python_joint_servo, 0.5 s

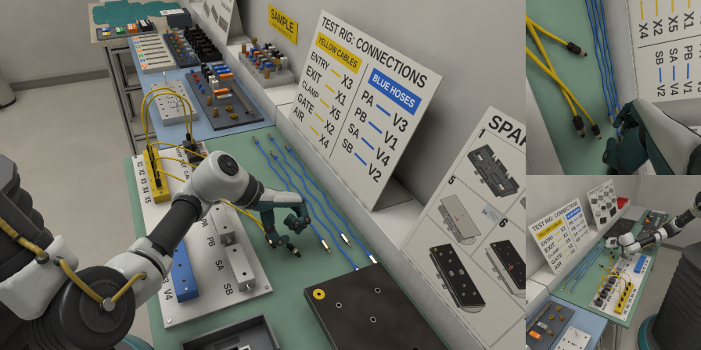R joints -13 37 98 -15 -72 33, 324 -558 892, -29 -53 -80, 87 -49 0, 9, tips 18 30 106, 18 64 108, 6 43 74, -10 41 66, -21 39 60. Torso joints 446. Base. Camera -165 -668 1480, 72 27 -64, 35 -94 0
arm.servo_j([-0.235, 0.639, 1.704, -0.264, -1.254, 0.574])
arm.gripper.move(0.009)
arm.move_thumb(0.018, 0.030, 0.106)
arm.move_index(0.018, 0.064, 0.108)
arm.move_middle(0.006, 0.043, 0.074)
arm.move_ring(-0.010, 0.041, 0.066)
arm.move_little(-0.021, 0.039, 0.060)
torso.move(0.446)
base.move(0.000, 0.000, 0.000)

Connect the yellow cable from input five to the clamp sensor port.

arm.servo_j([-0.176, 0.560, 1.570, -0.329, -1.210, 0.633])
arm.move_thumb(0.018, 0.029, 0.106)
arm.move_index(0.017, 0.064, 0.108)
arm.move_little(-0.022, 0.039, 0.059)
